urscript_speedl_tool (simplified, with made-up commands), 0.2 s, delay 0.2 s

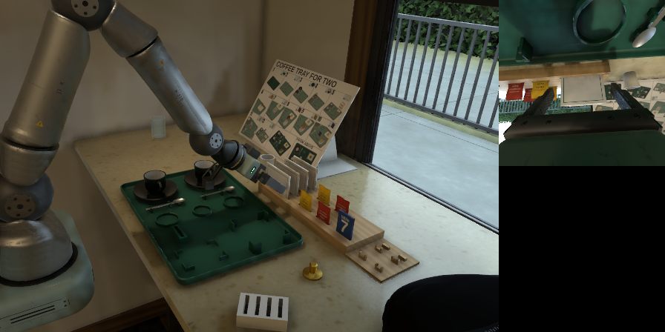R 62 495 965, 65 64 41, -54 0 84, 110. Base. Camera 566, 1 43 90, 100 -3 0

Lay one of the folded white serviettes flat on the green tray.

speedl(in_tool([-0.006, 0.000, 0.029, -0.05, 0.05, 0.00]), a=5)
rq_move(0)
set_base([0.000, 0.000, 0.00])
